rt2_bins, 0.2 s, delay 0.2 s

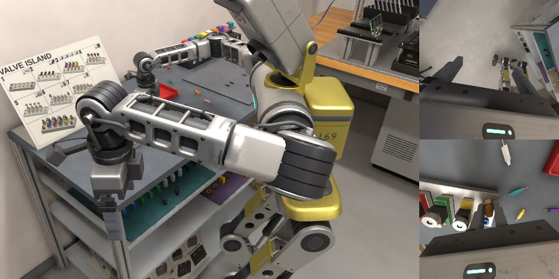R 458 -359 52, 0 0 -100, -33 -94 0, 21. L 385 383 317, 0 0 -100, 0 -100 0, 110. Base. Camera 232 852 805, 0 -81 -59, -100 0 1

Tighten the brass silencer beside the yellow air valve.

0 128 129 128 128 128 39 221 128 128 128 128 128 128 0 128 128 128
